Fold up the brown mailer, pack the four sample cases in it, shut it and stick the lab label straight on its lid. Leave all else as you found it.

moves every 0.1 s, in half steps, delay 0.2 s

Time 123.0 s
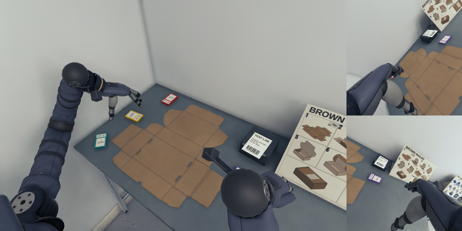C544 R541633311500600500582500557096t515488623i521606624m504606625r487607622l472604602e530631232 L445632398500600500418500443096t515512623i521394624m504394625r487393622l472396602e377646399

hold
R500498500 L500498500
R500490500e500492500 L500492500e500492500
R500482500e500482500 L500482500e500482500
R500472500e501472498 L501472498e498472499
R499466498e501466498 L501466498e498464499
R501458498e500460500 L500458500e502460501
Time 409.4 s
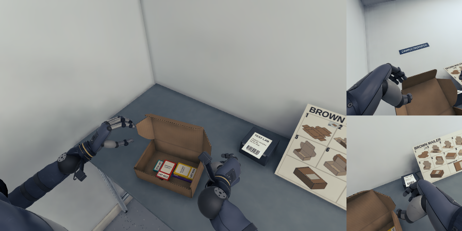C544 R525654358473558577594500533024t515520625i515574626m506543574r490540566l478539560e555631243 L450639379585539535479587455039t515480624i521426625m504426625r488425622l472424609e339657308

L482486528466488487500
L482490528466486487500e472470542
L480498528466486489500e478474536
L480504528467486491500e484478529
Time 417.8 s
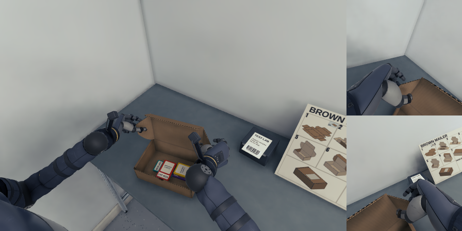C544 R519654374475557578595500530024t515520625i515574626m506543574r490540566l478539560e548640261 L455654401574557536543500410024t515480624i515425625m506456574r490460566l479461559e362660333

Rt500505500i500494500 Lt500496500i500505500
Rt500504500i500494500 Lt500496500i500505500
Rt500504500i501494500 Lt500496500i500505500
Rt500504500i501493500 Lt500495500i500505500
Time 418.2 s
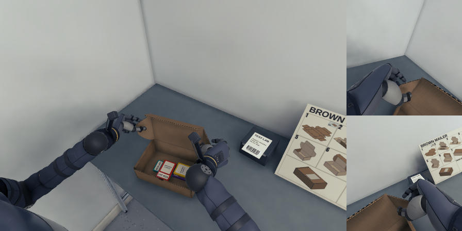C544 R519654374475557578595500530012t515528625i515566626m506543574r490540566l478539560e548640261 L455654401574557536543500410016t515475625i515432626m506456574r490460566l479461559e362660333

Rt500505500i501494500 Lt500495500i500505500
Rt500505500i501494500 Lt500495500i500506500
Rt500505500i501494500 Lt500495500i501506500
Rt499505500i500494500 Lt500495500i501506500
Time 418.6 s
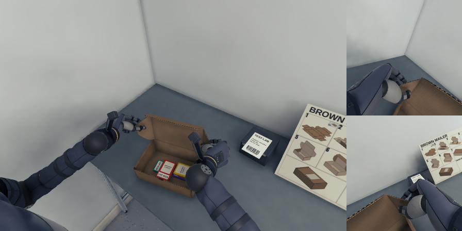C544 R519654374475557578595500530003t515533625i516558626m506543574r490540566l478539560e548640261 L455654401574557536543500410007t515469625i515438626m506456574r490460566l479461559e362660333

Rt500505500i500495499 Lt500495500i501506500
Rt500505500i500497499 Lt499495500i500506500
Rt500502499i500497499 Lt499495500i500506500
Rt502517493i503484494m500500498r500500498l501500498 Lt500495500i500501499
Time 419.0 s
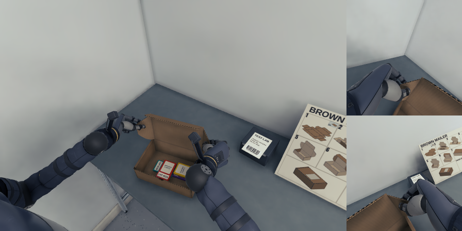C544 R519654374475557578595500530000t515537625i517552626m506543574r490540566l478539560e548640261 L455654401574557536543500410000t515463625i516444626m506456574r490460566l479461559e362660333

Rt504531485i506471485m500500497r500500497 Lt501492497i502510497m500500499r500500499
Rt505539478i507463477m500500497r500500497l501500497 Lt503478490i505524490m500500497r500500497l500500498
Rm500500497r500500497 Lt505467482i508537479l501500497
Rt506538478m500500497r500500497l501500497 Lt505464479i508538476m500500497r500500497
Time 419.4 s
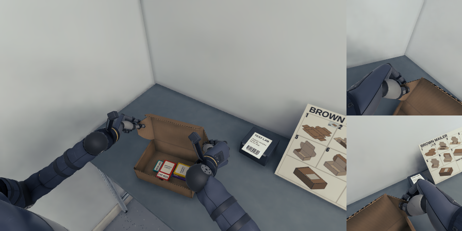C544 R519654374475557578595500530000t515539624i518550625m506544572r490540564l479539558e548640261 L455654401574557536543500410000t515460625i516446626m506456574r490460566l479461559e362660333

Rm500500497r500500497 Lt505464479i508538476m500500497r500500497l501499497
R494500498500508500500t506538479m500500497r500500497l500500498 L503498495500494500500m500500497r500500497
R485500496500518500500m500500497r500500497l500500498 L510498486500482500500i508538476m500500497r500500497l500500498
R476500498500526500500e465530538 L516498479500474500500m500500497r500500497l500500498
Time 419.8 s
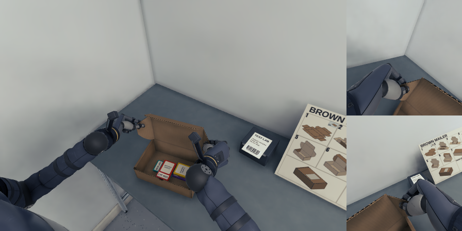C544 R519654374476557578596500530000t515539624i517550625m506544568r490540561l479539555e547640261 L455655401573558536544500410000t515459624i517448626m506456570r490460562l479460556e363661333

R469500500500530500500m500500497r500501498l500501498e456532548 L521500477500472500500
R463500507500530500500 L529500477500470500500t505465480m500500497r500499497l500499498
R455500515500528500500 L541500478500470500500e582510489
R459500514500522500500i508463476m500501498r499501499l500501499 L538500481501478498500e564502502
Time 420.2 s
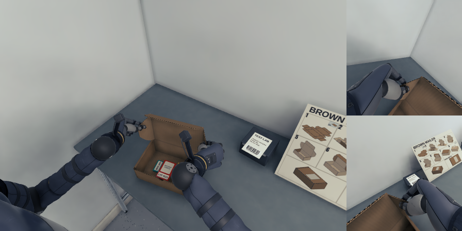C544 R515654373491557581599500510000t515539624i517551625m506544565r490540558l479540553e538647270 L457654398565558549560500420000t516459624i516448626m506456566r491460559l479460553e377666327

R473502509500510500500 L526500488m500499498r499499499l500499499
Rt504535480i509460475m500501499r500501499l500501499
R486502505 L514500493t502467481r499499499
hold
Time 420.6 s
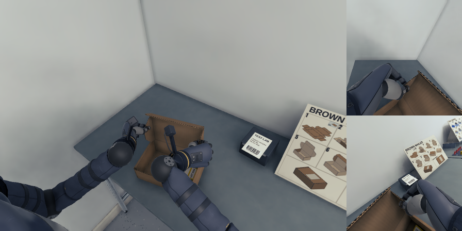C544 R511654375504557582600499495000t517541624i516554626m506545563r490541557l478541552e532650277 L461654396557557559572501430000t517458624i516445626m506456564r490458557l478459552e385666328

R483508495503494503500t503534481r499501499 L508506484501506496500e490500499
R474518474508494502500 L502516463504506493500e468502487
R467530460510494503500 L493528448507506489500i509542474r500499499e454506471
R466538456512494503500 L492536446507506489500
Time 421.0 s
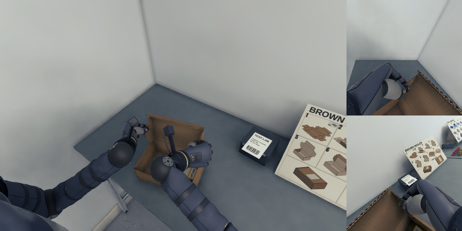C544 R511655373505556583600499495000t516541624i516554626m506545563r490542556l478542551e531651275 L461655395557556560572501430000t517458624i516445627m506455563r490458556l478458551e382666327

R470544459512494503500 L491544450507506489500
R477550463512494503500 L488548458505506491500
R484554467508494502500e504508453 L487554463502506492500
R490558468506494502500e502508453 L485556471502506494500
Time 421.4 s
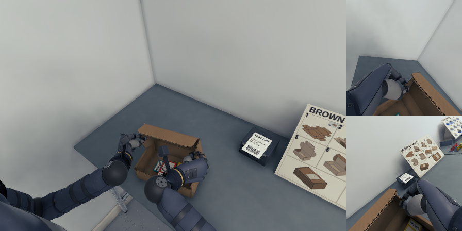C544 R506661364505548588600499495000t516541624i516554626m506545563r489542556l478542551e530655264 L457661385561548564572501430000t516458624i516445627m506455563r490457556l478458551e372668318

R494548478503496503500e495510457 L489546480501504496500
R496528491 L496528491499504498500
hold
hold
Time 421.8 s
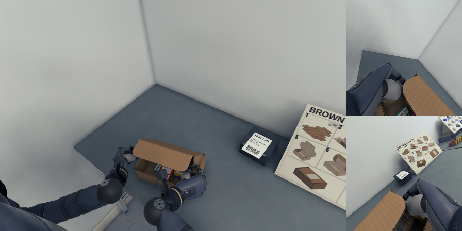C544 R505670358504543590600499496000t515540624i517553626m506545563r489542556l478542551e530657257 L453670380563543565571501430000t515459624i517446626m506455563r490457556l478458551e365667313

R497506503
Rt502519492i504478490 Lt502472486i507535480
Rt500499500i500499500 Lt501479491i505529486
R497506503t500499500i500502500 Lt500483493i504524489
Rt500498500i500503500 Lt500486495i503520492
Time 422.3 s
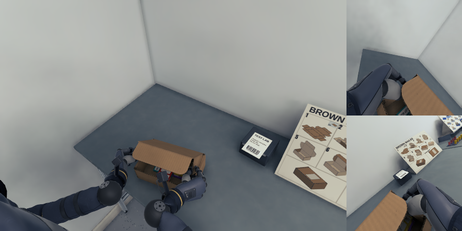C544 R505670357503543590600500496000t515539624i516553626m506545563r489542556l478542551e530657257 L453670380564543564571500429000t515460624i517446626m506455563r490457556l478458551e365667313

Rt500497500i500503500 Lt500487495i503518493
Rt500493500i499508499m500500502r500499502l500499501 Lt500489496i502516494
Rt500487500i499514498m500497504r501497503l500500503 Lt500490497i502514495
Ri499514498m500500505r500499506l500499503 Lt500490497i502513495
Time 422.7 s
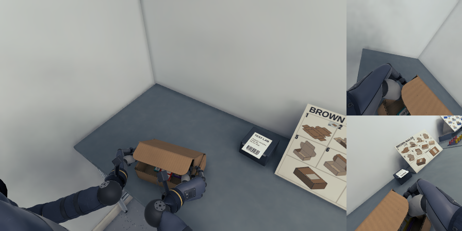C544 R504670358502544590600500497002t515535624i516559626m506545563r489542556l478541551e530657256 L453670380564543563570500429000t515461624i516447626m506455563r490457556l478458551e365667313

Rt500492500i499508499m500498506r500499504l501498506 Lt500490497i501512496
Ri500500501m500500506 Lt500490497i501511496
R497502487i500497501m500500506r500500502 Lt500491497
R492504467r500500502l500500502 Li502510497
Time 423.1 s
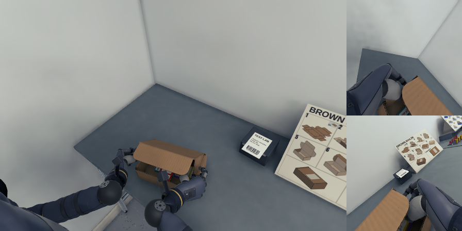C544 R504671358502544590600500497018t515524624i515572625m506543570r490540562l478539557e530656256 L454670380564544563570500429000t515462625i517448626m506455563r490457556l478458551e365667313

R492506446498498499500t500501500i500498500r500500502 Li501508497r500500501
R500506436497496497500t500502500r500500502 Li501507498m500500501
R520504439491488495500r500500502l501500501e545468448
R543498456484480492500r500500502e571442453
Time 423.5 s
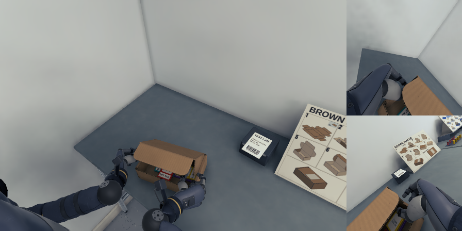C544 R503672348501545589600499499017t515524624i515569625m506543574r490540564l478539559e532656248 L454670380564544563570500429000t515463625i516448626m506455563r490457556l478458551e365667313

R553488473478474490500e579426461
R548476484476472489500 Ll500500501
R535462493476472489500
R522448504476472489500
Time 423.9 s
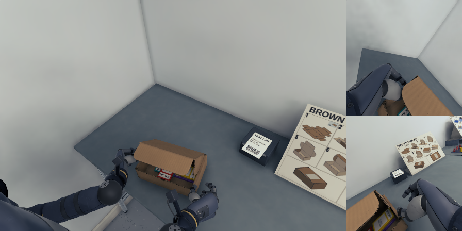C544 R512670340490558581598494517016t515525624i515569625m506543574r490540566l479539560e547642240 L454670380564544563570500429000t515463625i517448626m506455564r490457557l478458551e365667313

R511436511476472488500
R507432514476472488500
R504432516476472489500e536442528
R502432517476472489500e532442533
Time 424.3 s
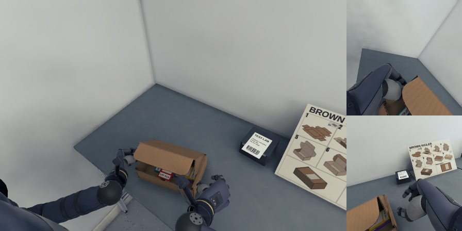C544 R515658341480572566592490538016t515525624i515569625m506543574r490540566l479539560e556630241 L454670380564544563570500429000t515463625i517448626m506455564r490457557l478458552e365667313

R495438519476472489500
R486450523476472489500
R474466526476472489500
R465478532476472489500
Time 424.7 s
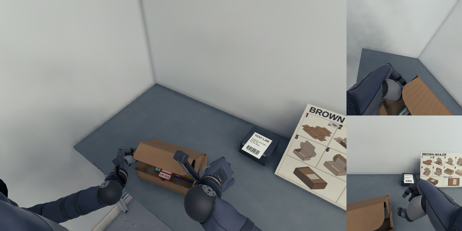C544 R514645345475584548582492557016t515525624i515569625m506543574r490540566l479539560e561620250 L454670380564544563570500429000t515463625i517448626m506455564r490457557l478458552e365667313

R457490538476472489500
R449500542476472488500
R445506543476472488500e477494595
R443508543476472489500
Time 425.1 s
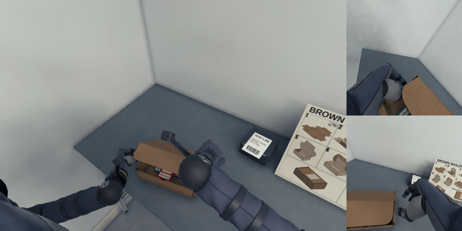C544 R505643352475593527567497574016t515525624i515569625m506543574r490540566l479539560e559619267 L454670380564544563570500429000t515463625i517448626m506455564r490457557l478458552e365667313

R443508543476472489500
R441510542476472489500
R441512542476472488500
R442514540478472488500
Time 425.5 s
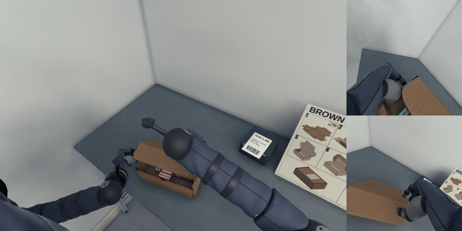C544 R493645360479598505551507586016t515525624i515569625m506543574r490540566l479539560e552617287 L454670380564544563570500429000t515463625i517448626m506455564r490457557l478458552e365667313

R441516536478472490500
R440520532476472489500e449482569
R455516523482478491500
R478508511
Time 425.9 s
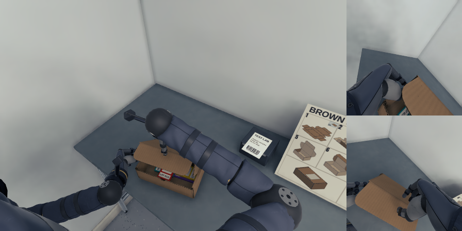C544 R480649367488598484533519593016t515525624i515569625m506543574r490540566l479539560e541615303 L454670380564544563570500429000t515463625i517448626m506455564r490457557l478458552e365667313

R496502501
hold
hold
R504516499500500500500t500491500i500508500
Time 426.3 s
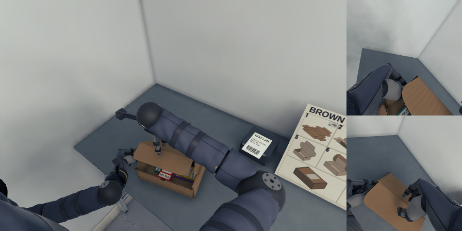C544 R478650368491598480529522593016t515525624i515569625m506543574r490540566l479539560e538614306 L454670380564544563570500429000t515463625i517448626m506455564r490457557l478458552e365667313

R507530496t500483500i500517500
R506530493t500476500i500523500
R503518497502500499500t500482500i500518500
R501514498
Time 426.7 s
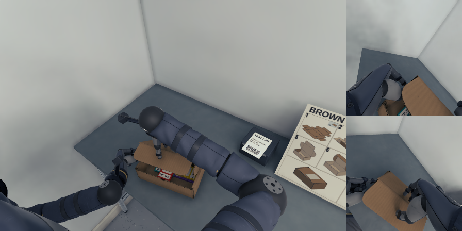C544 R479654367491598480529522593040t515509625i515585626m506543574r490540566l479539560e539616304 L454670380564544563570500429000t515463625i517448626m506455564r490457557l478458552e365667313

R498512499502500499500
R500514500
R501512498502500501500
R501508498
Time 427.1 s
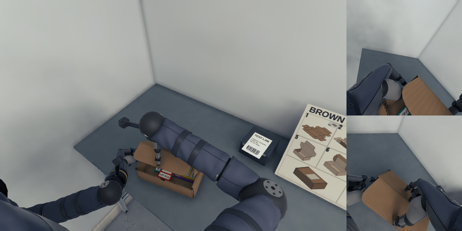C544 R478657367492598481529520594055t515499625i515595626m506543574r490540566l479539560e539618304 L454670380564544563570500429000t515463625i517448626m506455564r490457557l478458552e365667313

hold
Rt500499500
hold
Lt501492498i501506498
Lt500497499i500502499
Rt500504500i500497500l500500499 Lt500501500i500499500
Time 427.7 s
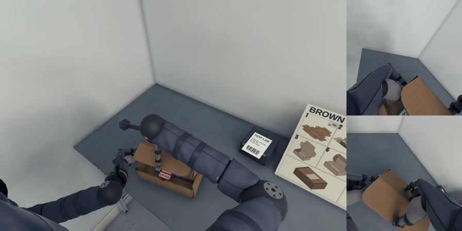C544 R479658367492598482529520594056t515498625i515595626m506543574r490540566l479539560e539618303 L454671380564544563570500429000t515463625i517448626m506455564r490457557l478458552e365667313

Rt500509501i500492501m500500498r500501498l500500498 Lt500502500i500498500
Rt500507501i500494501m500500497r500500497l500500497 Lt500503500i500497500
Rt500507500i500493500m500500497r500500497 Lt500504500i500496500
Rt500504500i500494500m500500497r500500497l501500497 Lt500511500i499487500m500499503r500500503l500500502
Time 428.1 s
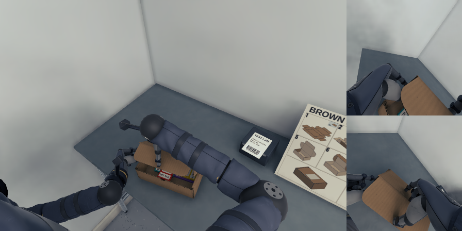C544 R479658367492598482529520594050t515503625i515592626m506544573r490540565l479539559e539618303 L454671380564544563570500429000t515465625i517446626m506455564r490457557l478458552e365667313

Rt500502500i500497500m500500497r500500497 Lt500507500m500501507r500500504l501503503
Rt500502500i500497500m500500497l500501498 Lm500501505r500501504l501501503
Rt500501500i500498500r500501499 Lt500501499m500500503r500500503
Rt500500499i500499500m500501500r500501500l500501500 Lm500500502r500503504l500500502
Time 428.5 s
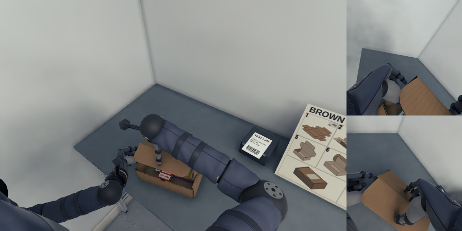C544 R479658367492598482529520594046t515505625i515589626m506544569r490540561l479539555e539618303 L454671380564544563570500428013t515473625i516434626m506456569r490457560l478460554e365667313

Rt500499500m500500502r500501501l500500501 Lm500500502r500502504
Ri501500500r500500502l500499502 L499500496m500500502l500500502
Rm500500502 L489502480m500500502r500500502l500500502
Rt500499500m500500502r500500502l501500502 L477504463e472496482
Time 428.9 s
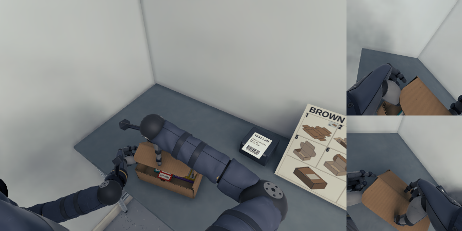C544 R479658367492598482529520594047t515505625i515589626m506544569r490541561l478540555e539618303 L454671380564544563570500428014t515473624i516433626m506456571r490460565l478460557e365667313

Ri500501500m500500502 L460506456501504502500m500500502e449488482
L449506466503510505500l501500501e430476490
Rm500500501r500500501 L447504498503518511500t500499500m500501501e416462519
L451500528504528516500
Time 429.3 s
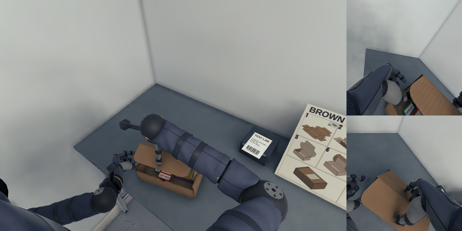C544 R479658367492598482529520594048t515504625i516590626m506544572r490541563l479540557e539618303 L448671372565544562568501427014t515474624i516433626m506456574r490460566l478460558e354664310

Rm500500501l500499501 L461496546506532518500l500501501
L472494551505532520500
L488490555505532520500
L500490556505532520500
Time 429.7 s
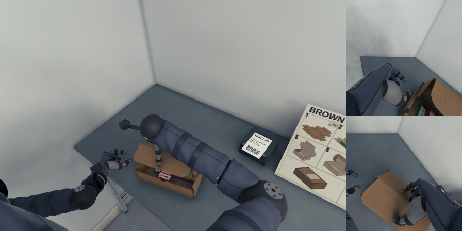C544 R478658367492598482529520594049t515503625i515591626m506544573r490541564l479539558e539618303 L438672378571550550552511415013t515473624i516433626m506457574r490460566l479461560e338652321

L511490559505532520500e479446571
L519490561505534520500e489448572
Rt500498500i499502500 L521490561506534518500e495452565
Rt500497500i499503500 L519490561506532518500e501454560
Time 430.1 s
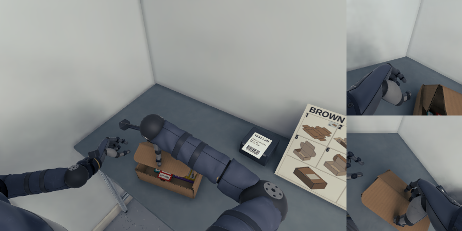C544 R479658367492598482529520594049t515503625i515591626m506544573r490541564l479539558e539618303 L439670389573559535528520406013t515473624i516433626m506457574r490460566l478461560e333641336

L521490560505532520500
R500500500t500497500i500502500m500500502r500500502l500500501 L524490558505532520500
L527492553505532520500
Rm500500501 L533498546505532520500
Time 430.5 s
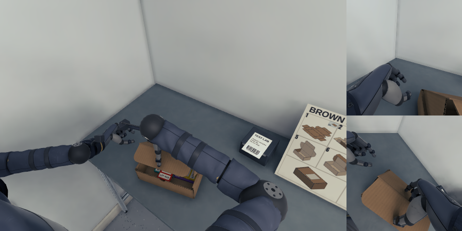C544 R478658367492598482529520594053t515500625i514594626m506544573r490541564l479539558e539618303 L444668402570568520502526403013t515473624i516433626m506457574r490460566l478461560e334632348

L539502539506534518500
L545504533506534518500
Rr500499500 L549508525506532518500
L553512520505532520500
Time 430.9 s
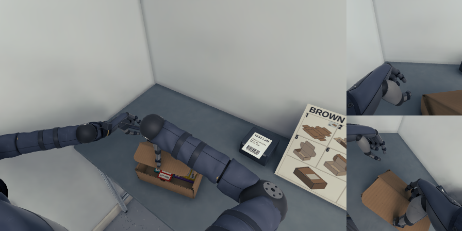C544 R478658367492598482529520594056t515499625i515595626m506544574r490541566l479539559e539618303 L451669411563577506475528407013t515473624i516433626m506457574r490460566l478461560e341625360

L558516515507532520500e563450560
L561516512507532520500e571444558
Rt501500500 L561518510505532520500
L560516508506532518500
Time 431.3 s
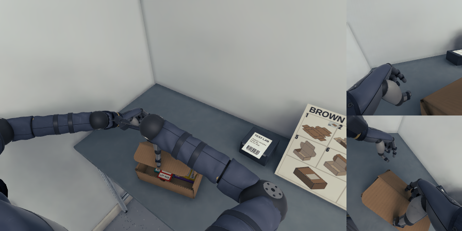C544 R478658367492598482529520594056t515499625i515595626m506544574r490540566l479539559e539618303 L462672415552585496450527418013t515473624i516433626m506457574r490460566l478461560e354615372

L553516504506530518500
L544516497504526516500
L535514499503522513500e589430522
L526512496503516511500e566458509
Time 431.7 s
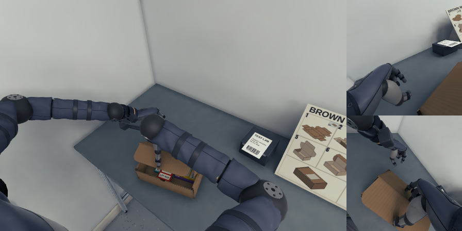C544 R479658367492598482529520594056t515498625i515595626m506544574r490540566l479539559e539618303 L474676416539592489429522433013t515473624i516433626m506457574r490460566l478461560e373600381

L520512495504512509500e537496502
L519512491502512509500e511524497
L517512490500514508500e509536496
Rt499500500 L520512489502516509500e512532495
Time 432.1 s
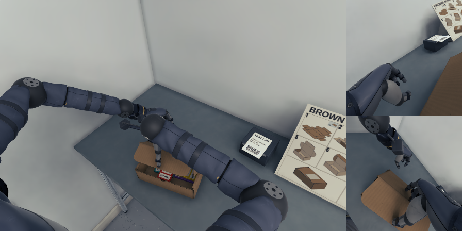C544 R479658367492598482529520594056t515498625i515595626m506544574r490540566l479539559e539618303 L479679415531594488421518442013t515473624i516433626m506457574r490460566l478461560e382597383

L530520481505522514500e532534496
L543526472506528516500e549536494
L548530467506532518500e559534489
L543528470506530518500e561526487
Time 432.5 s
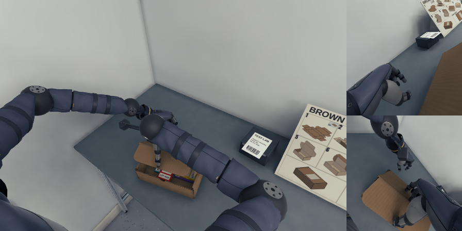C544 R478658367492598482529520594056t515498625i515595626m506544574r490540566l479539559e539618303 L484682411520597486412512454013t515473624i516433626m506457574r490460566l478461560e388604381

L525516482503518511500
hold
hold
Rt500501500
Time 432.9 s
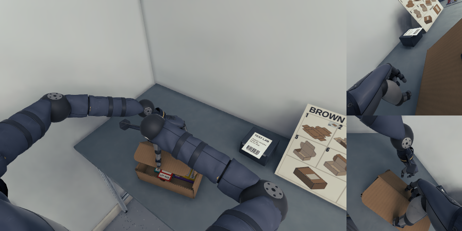C544 R479658367492598482529520594056t515498625i515595626m506544574r490540566l479539559e539618303 L491687407508599486405503470013t515473624i516433626m506457574r490460566l478461560e397608380

L499500496t500497501i500506500
Rt501501499 L494504484
R500502500502498499500 L488506474t500496500i500507499
R501512502510498494500 L485504471500498500500t500494500i500505500
